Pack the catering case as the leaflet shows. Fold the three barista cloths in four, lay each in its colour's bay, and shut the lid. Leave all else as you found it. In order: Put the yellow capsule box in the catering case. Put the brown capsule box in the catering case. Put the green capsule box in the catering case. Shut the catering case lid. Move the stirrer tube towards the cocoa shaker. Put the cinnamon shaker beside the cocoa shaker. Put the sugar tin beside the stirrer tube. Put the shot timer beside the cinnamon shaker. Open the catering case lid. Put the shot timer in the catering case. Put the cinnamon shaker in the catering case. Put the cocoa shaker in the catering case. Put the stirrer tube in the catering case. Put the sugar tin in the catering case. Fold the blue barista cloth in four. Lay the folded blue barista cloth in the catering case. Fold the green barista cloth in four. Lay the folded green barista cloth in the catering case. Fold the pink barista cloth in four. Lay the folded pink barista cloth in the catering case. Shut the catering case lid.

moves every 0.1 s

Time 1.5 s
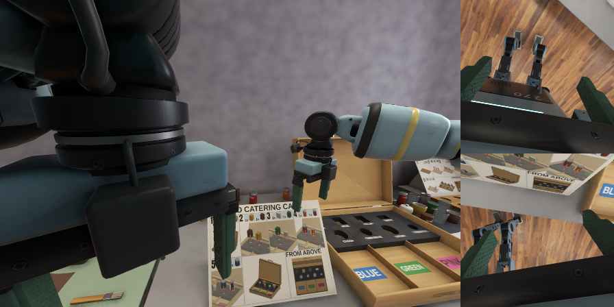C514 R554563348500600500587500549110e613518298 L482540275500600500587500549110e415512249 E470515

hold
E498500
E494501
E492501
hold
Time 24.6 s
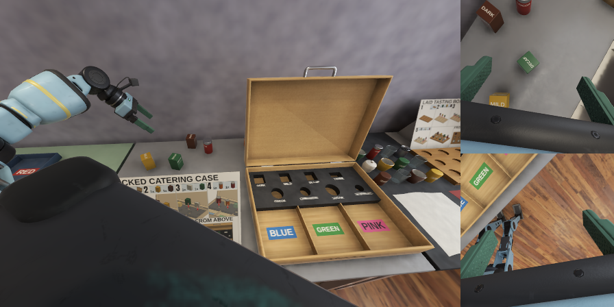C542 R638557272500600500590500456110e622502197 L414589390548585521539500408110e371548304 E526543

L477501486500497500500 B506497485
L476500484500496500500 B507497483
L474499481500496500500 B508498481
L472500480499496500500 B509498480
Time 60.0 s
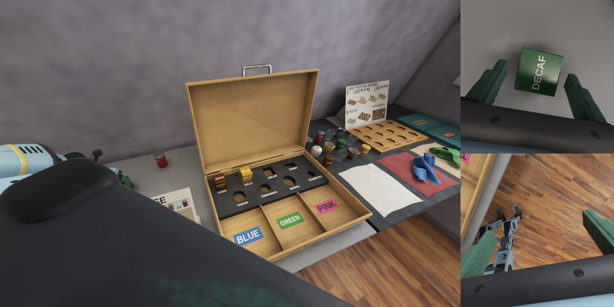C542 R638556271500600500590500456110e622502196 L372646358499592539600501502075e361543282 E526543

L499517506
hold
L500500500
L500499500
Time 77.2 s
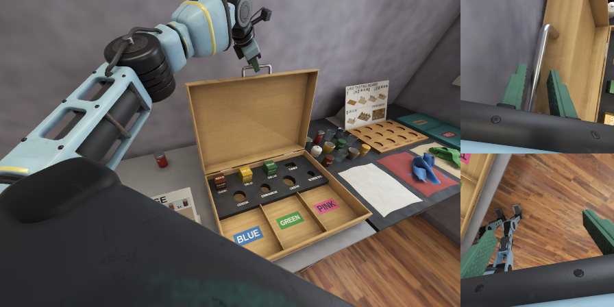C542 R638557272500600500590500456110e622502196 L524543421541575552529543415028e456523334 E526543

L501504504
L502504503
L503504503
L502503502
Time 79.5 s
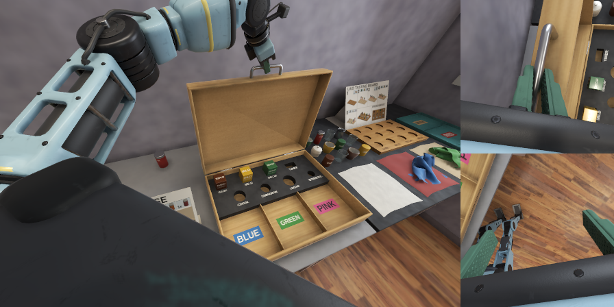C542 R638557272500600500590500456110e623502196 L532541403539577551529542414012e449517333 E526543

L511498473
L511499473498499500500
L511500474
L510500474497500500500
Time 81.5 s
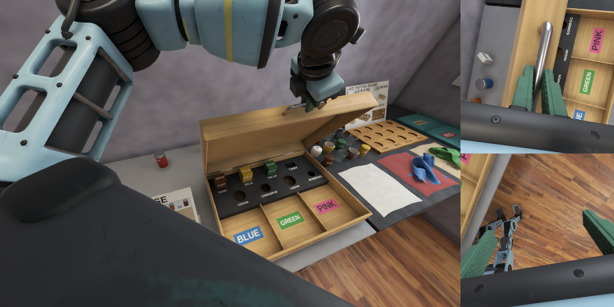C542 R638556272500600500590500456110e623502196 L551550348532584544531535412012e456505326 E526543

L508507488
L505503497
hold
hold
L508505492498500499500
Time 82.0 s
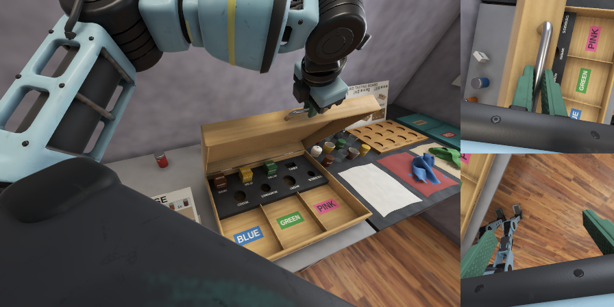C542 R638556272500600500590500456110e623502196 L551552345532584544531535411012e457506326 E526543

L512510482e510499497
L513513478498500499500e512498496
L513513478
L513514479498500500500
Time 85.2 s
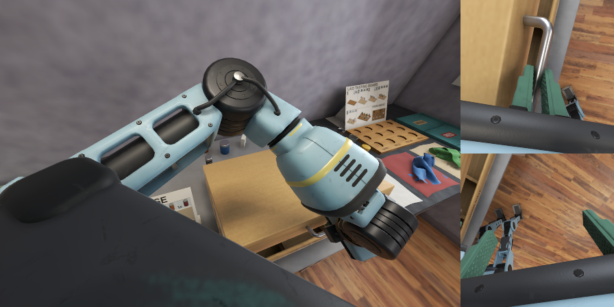C542 R638556272500600500590500456110e623502196 L569614293524592532532523408012e498529313 E526543

L505513494499502499500
L505517493e503518502
L504516494498501500500e502524504
L504517494e502523503
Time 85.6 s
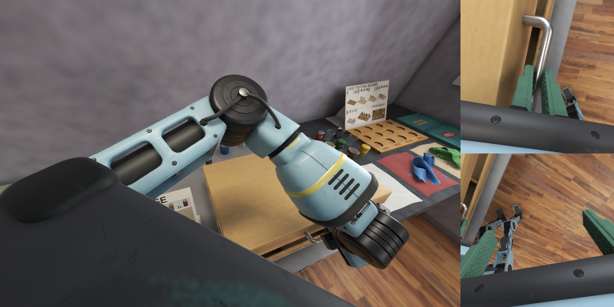C542 R638556272500600500590500456110e622502196 L569621291524592531532523408012e499537313 E526543

L504518494498501500500e502523502
L504519494e501526502
L504519495498501501500e501524500
L503518495e500523500
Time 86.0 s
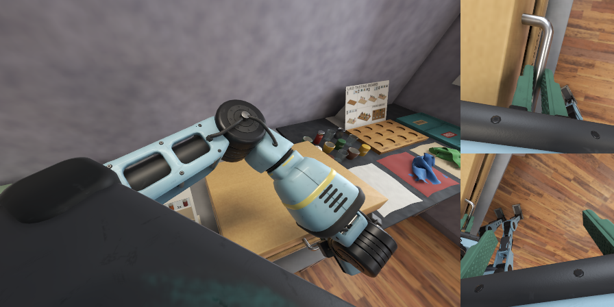C542 R638556272500600500590500456110e622502196 L570630289524592530533522408012e500547313 E526543

L503517495e498524501
L502510496498501500500e498517501
L502502497
hold
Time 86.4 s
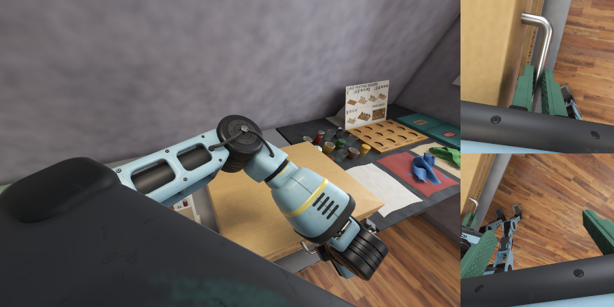C543 R638556272500600500590500456110e622502196 L570636289523593529533521408012e500554313 E526543

hold
hold
L501500496
L499502495499502501500
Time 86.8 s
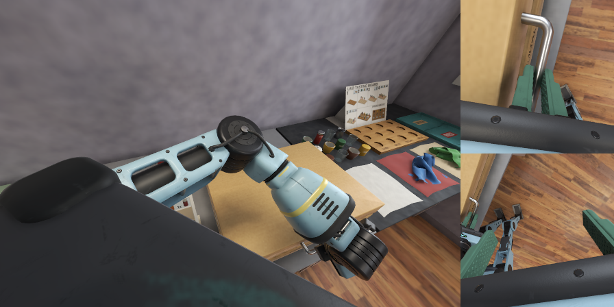C543 R638557272500600500590500456110e622502196 L570636289523593529533521408012e500554313 E526543

L499503494
L499504494498501501500
L499504495
L499503495
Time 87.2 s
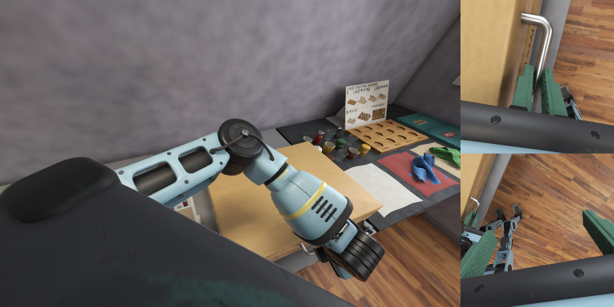C543 R638557272500600500590500456110e622502196 L570639288523593529532520408012e500556313 E526543

L500503495
L500499499500500500500
hold
hold
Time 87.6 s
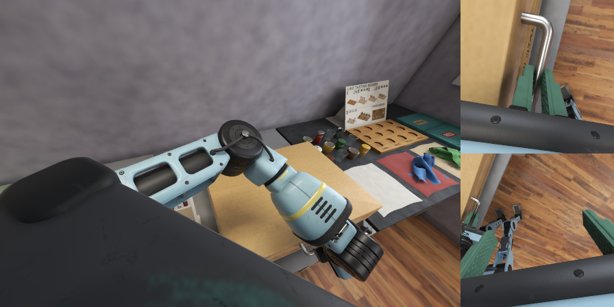C542 R638557272500600500590500456110e622502196 L570639288523593528533520408012e500556313 E526543

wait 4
L500499499
L500500499
L500500499
L500501499e497507502
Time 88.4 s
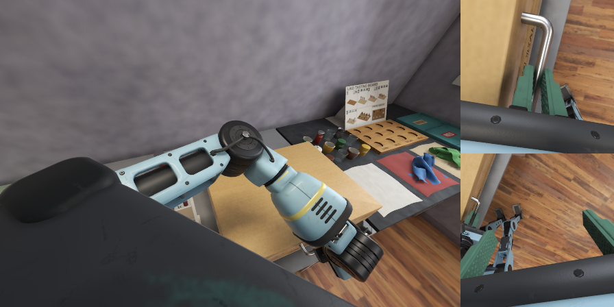C542 R638557272500600500590500456110e622502196 L570640288523593529533521408012e500557313 E526543

Le496511502
L499502499
L499503500
L500500500500500500500
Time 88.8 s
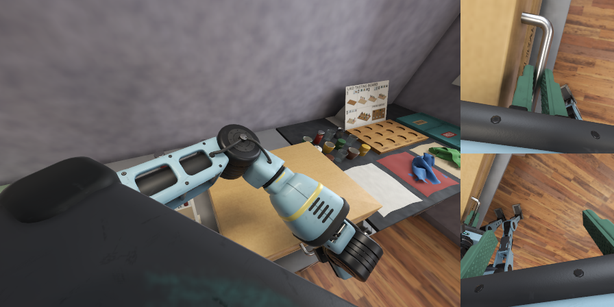C542 R638557272500600500590500456110e622502196 L570640289523593529533521408012e499559313 E526543

hold
hold
hold
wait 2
L499500500500500500515
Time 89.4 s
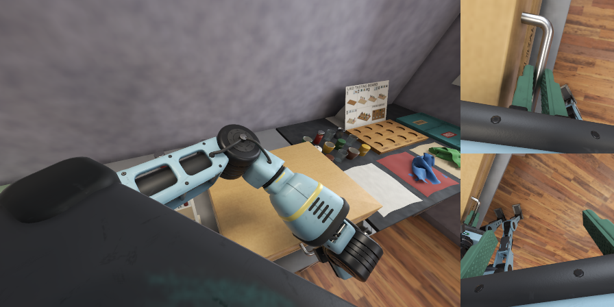C542 R638557272500600500590500456110e622502196 L570640289523593529533521408012e499559313 E526543

hold
hold
hold
hold
hold
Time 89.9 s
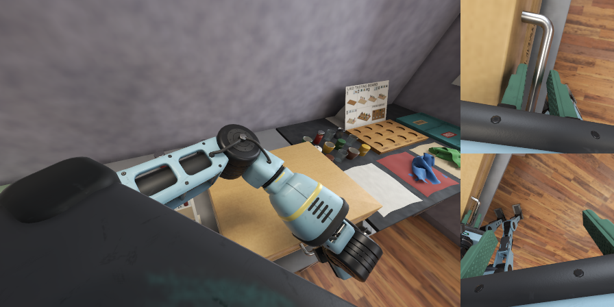C542 R638557272500600500590500456110e622502196 L570640289523593529533521408027e499559314 E526543

L495479493
L490459487500500500505
L488453486
L487458490500499500505e494473507
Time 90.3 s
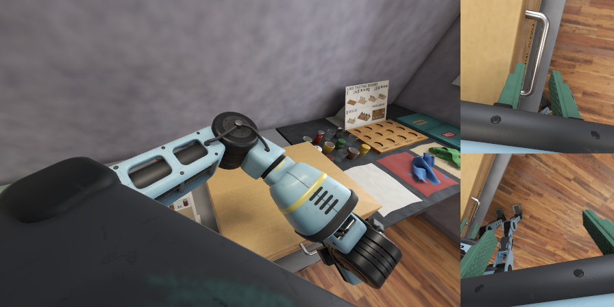C542 R638557272500600500590500456110e622502196 L567626284523593529533521408032e498552316 E526543

L482465501499495499500e488476511
L478471511497490499505e481482516
L473478520497487498500e474488520
L470483526497485498506e469491522
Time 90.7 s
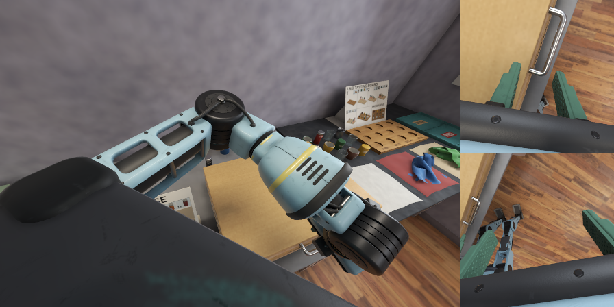C542 R638557272500600500590500456110e622502196 L557613288521593529545517412042e490543323 E526543

L471484528496484498500e467492521
L471485528496484498505e465493519
L471485528497484497500e464493517
L471485527497484497505e464493515
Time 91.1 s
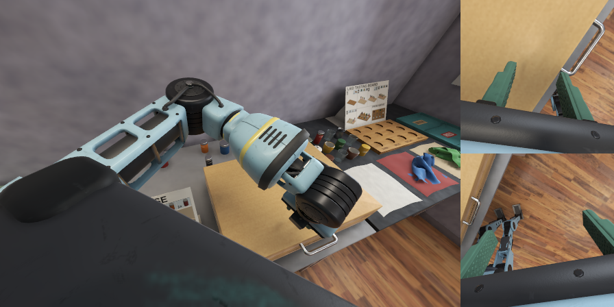C542 R638557272500600500590500456110e622502197 L545606301519594529565510425053e474540332 E526543

L470486526496484498500e463494514
L470485527496484498505
L470485526497484498500
L470486526497484498504
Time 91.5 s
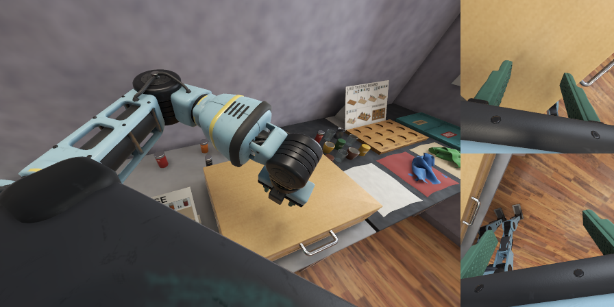C542 R638557272500600500590500456110e622502196 L533600311516595527580504440063e457538337 E526543

L468488527497485498500
L465491527498487498500
L461495528500489499500e454497501
L458499528501491500503e453498498
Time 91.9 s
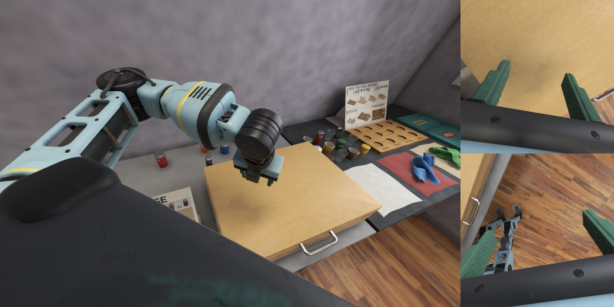C542 R638557272500600500590500456110e622502196 L518595323513595527591499459067e437537339 E526543

L457501527501491501500e453501495
L458500527501491500500e454503492
L460500528501491500500e456503490
L460500528501492500503
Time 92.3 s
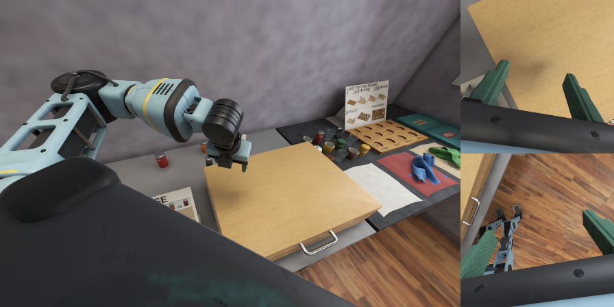C542 R638557272500600500590500456110e623502197 L497596337509595530596499473070e417538336 E526543

L459499527501492500500
L457500527501491501500
L456500528501491501500
L456499527501491500503
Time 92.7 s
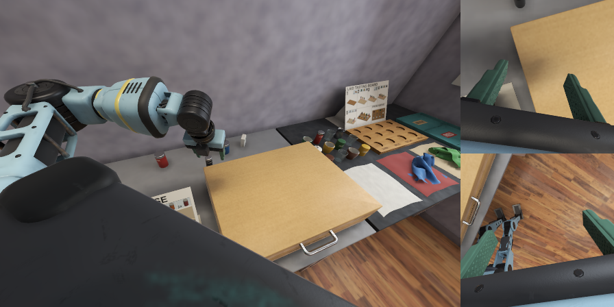C542 R638557272500600500590500456110e622502197 L479595349505594532599500486073e399541328 E526543

L456499527501491500500e467503479
L457500527501491500500e471502479
L457500527501491500500
L459501525501492500500
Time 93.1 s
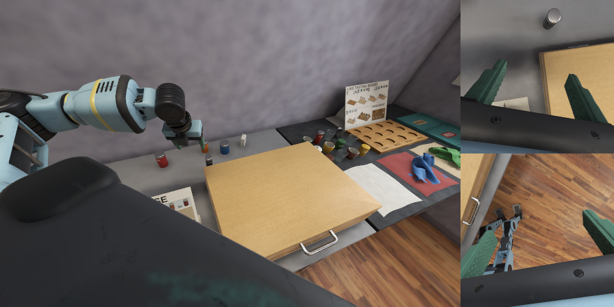C542 R638557272500600500590500456110e622502196 L462595360501594534600499498076e385543319 E526543

L475502515501495500500
L492500505501498500504
hold
hold
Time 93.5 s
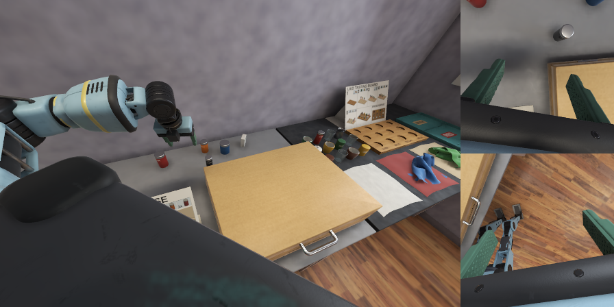C542 R638557272500600500590500456110e622502197 L453595365499594535600499504080e382544316 E526543

L500500500500500500497
L500500500
hold
hold
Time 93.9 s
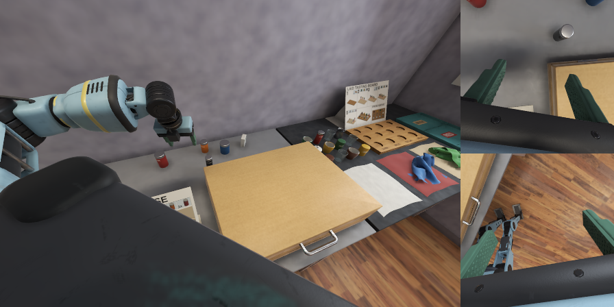C542 R639557272500600500590500456110e623502197 L453595365499594535600499504077e382544316 E526543

L509512511495504501500
L517525521489509502496
L520532526487510502500
L520531527488510501497
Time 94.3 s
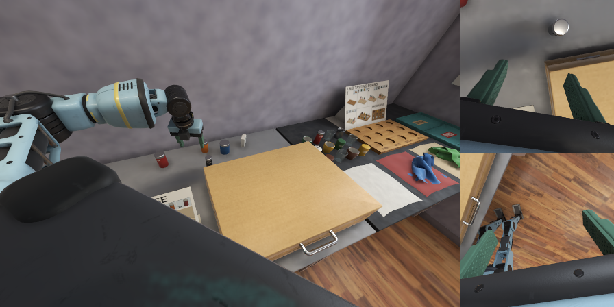C543 R638557272500600500590500456110e622502197 L460606374500598520600501492070e391545323 E526543

L519530526489510501500e536504523
L518529525489510502500
L517530525490509502500
L515533523491508501496
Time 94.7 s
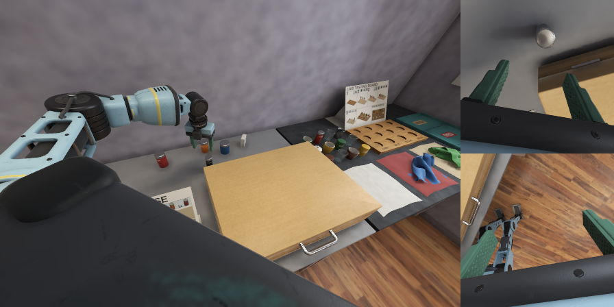C542 R639557272500600500590500456110e622502197 L467620385499600503597501477066e408549333 E526543

L511536522495505500500
L508536520
L504523512
hold
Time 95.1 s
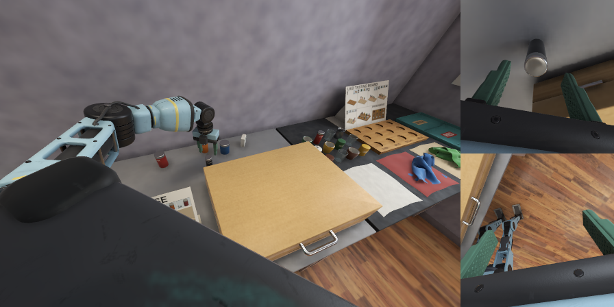C543 R638557272500600500590500456110e622502197 L471632392500600500597500474066e420556337 E526543

hold
L500500500
hold
L500502500500500500497
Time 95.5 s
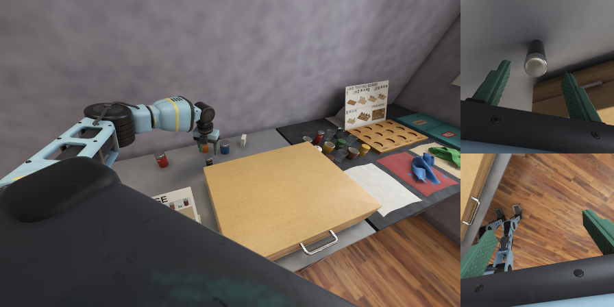C542 R639557272500600500590500456110e622502197 L471632392500600500597500475065e420556337 E526543

L499512498499500500507
L498523497
L499527497e504510500
L500526499501500500497e505509501
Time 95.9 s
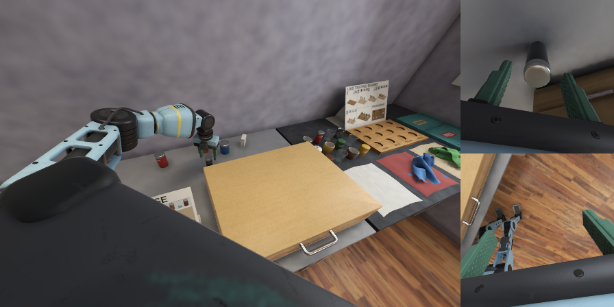C542 R638557272500600500590500456110e622502197 L470641391500600499597500475063e422560337 E526543

L501527500500499500507
L500525500
L500514500
hold
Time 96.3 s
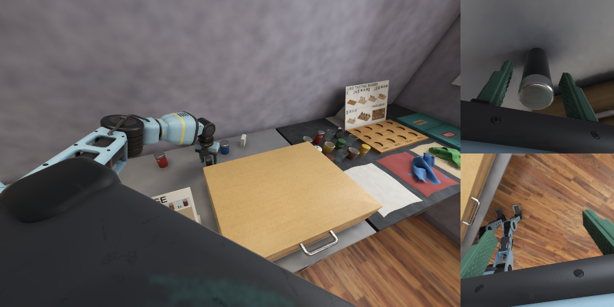C542 R638557272500600500590500456110e622502196 L470649391500600499597500475060e424565336 E526543

hold
hold
L500501500
hold
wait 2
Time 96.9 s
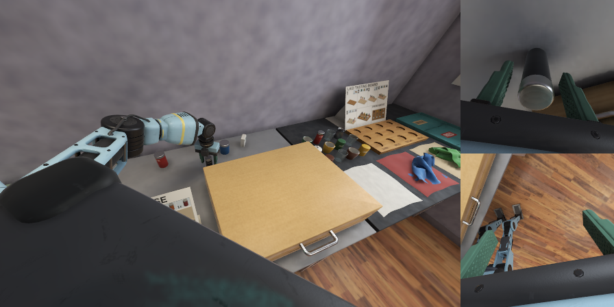C542 R638557272500600500590500456110e622502196 L470649391500600499597500476060e425565336 E526543

L500500500500500500460
L500500500500500500460
L500500500500500500460
L500500500500500500463
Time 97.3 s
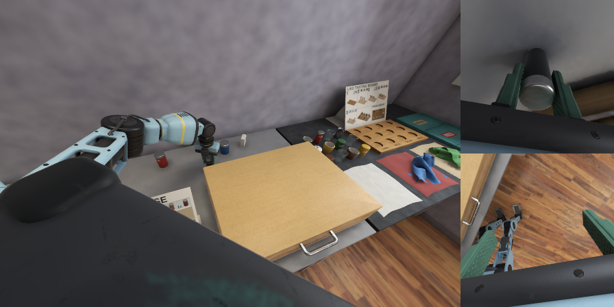C542 R638557272500600500590500456110e622502196 L470649391500600499597500475034e425565336 E526543

hold
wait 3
L499480499
L496462498
L489461494501498500500
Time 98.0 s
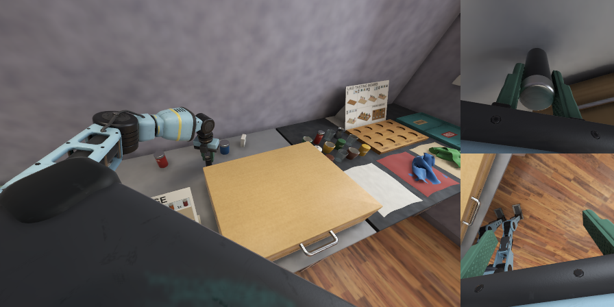C543 R638556272500600500590500456110e622502196 L469641390500600500597500476034e421561336 E526543

L480473489500494500500
L470484484500490500500e464486489
L463490481500488499500e460488485
L460493480500488499500
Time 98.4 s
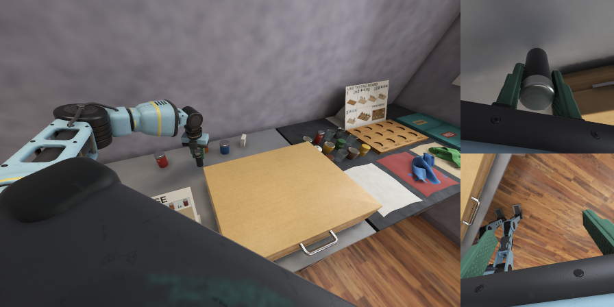C542 R638557272500600500590500456110e622502196 L457633384500600501599500489034e405554332 E526543

L459494480499488500500
L460493479499487500500
L460493478500487500500
L459495479500487500500
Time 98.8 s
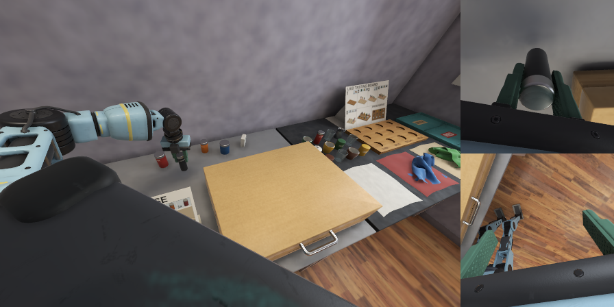C542 R638557272500600500590500456110e622502197 L442630376500600500600500506034e388553321 E526543

L459498480500488500500
L458501480500489500500
L459502481499490500500
L458504482499491500500
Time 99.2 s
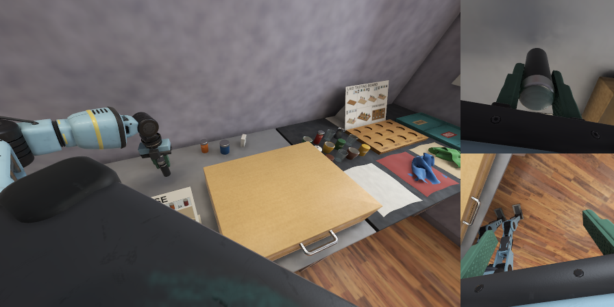C542 R638557272500600500590500456110e623502197 L421630366500600501597500525034e375552308 E526543

L457506482500491500500
L457506482500491501500
L458506482500491501500
L457506482500490500500
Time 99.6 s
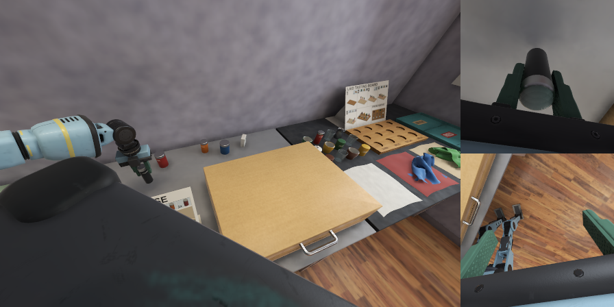C542 R638557272500600500590500456110e622502197 L402632358500600501592500538034e366550295 E526543

L458507483500491500500e486500472
L463512485500492500500
L471518488500492500500
L480528491
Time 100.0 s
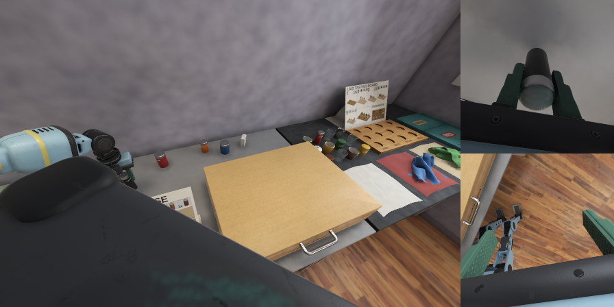C542 R639557272500600500590500456110e623502197 L387637352500600501587500549034e362550286 E526543

L489534496
L496523499
hold
hold
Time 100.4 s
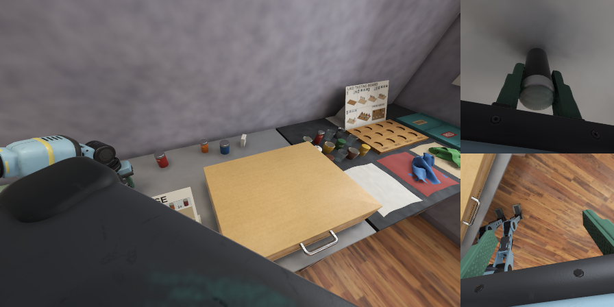C543 R639557272500600500590500456110e622502197 L383647350500600500586500551034e363551288 E526543

hold
L500500500
L500502501
L500504500500499500500
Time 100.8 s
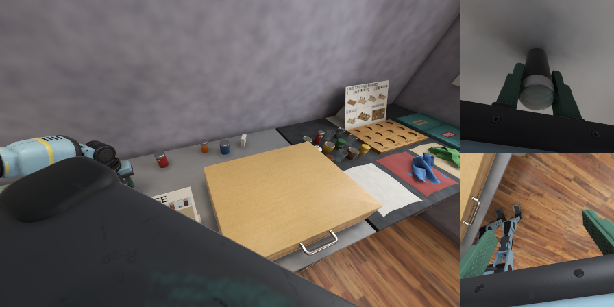C542 R639557272500600500590500456110e622502197 L383648350500600500586500551034e363551289 E526543

L500504500
L500504500
L500504500
L499504500
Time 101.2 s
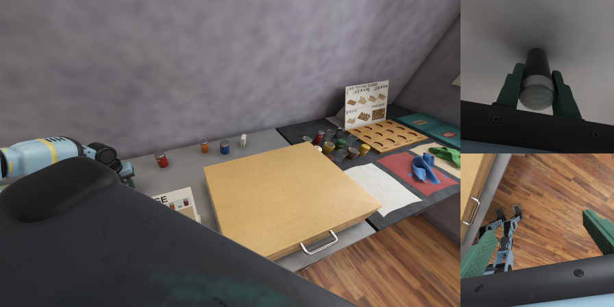C542 R639557272500600500590500456110e622502197 L383649350500600500586500552034e363551290 E526543

L500500500
hold
hold
hold
hold
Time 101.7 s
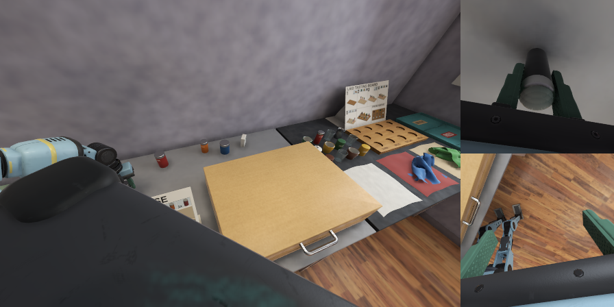C542 R638557272500600500590500456110e622502197 L383649350500600500586500552034e363551290 E526543

hold
L499500500500500500521
hold
hold
hold
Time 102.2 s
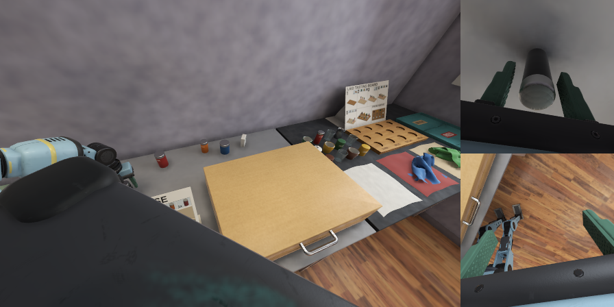C542 R639557272500600500590500456110e622502197 L383649350500600500586500552055e363551289 E526543

hold
hold
L500481501
L499463503501500500507
L497460507505500502500
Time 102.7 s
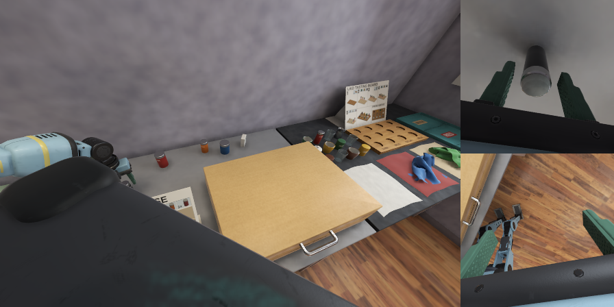C543 R639557272500600500590500456110e622502197 L383644351500600501586500552056e362550285 E526543

L495467513508500505507
L493472519511500508500
L491476522513500509506
L491477523514500508500
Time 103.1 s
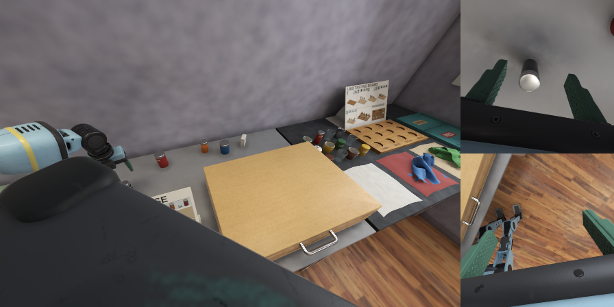C542 R639557272500600500590500456110e622502197 L380628358490598517586500552075e360549281 E526543

L492478521513500508500
L495486513508500505500
hold
L500500501501500500500
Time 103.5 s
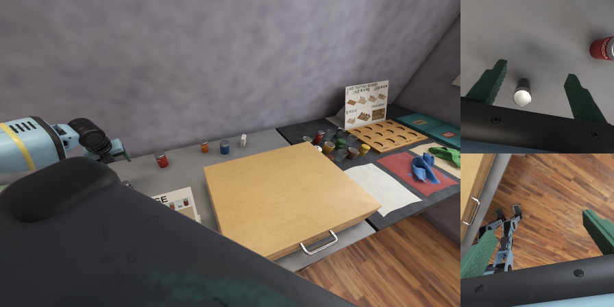C542 R639557272500600500590500456110e622502197 L377622364483594529586500552075e360548280 E526543

hold
hold
B503497497
B506494494
